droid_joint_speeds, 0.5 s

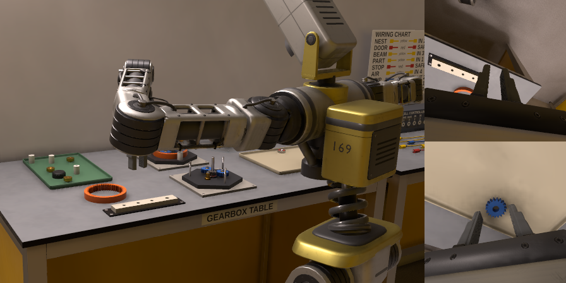R joints 79 90 -90 101 -92 80 -14, 352 -481 887, 0 0 -100, 43 -90 0, 48. L joints 114 82 -98 126 102 -101 42, 320 330 1021, 0 0 -100, 4 100 0, 20. Torso joints 397. Base. Camera -666 1165 1409, 65 -72 -25, -73 -68 4

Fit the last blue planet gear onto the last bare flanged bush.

[-0.06, -0.04, -0.04, -0.04, -0.04, -0.09, -0.01, 0.56, 0.00, 0.00, 0.00, 0.00, 0.00, 0.00, 0.00, 0.82, 0.000, 0.000, 0.000, 0.000]
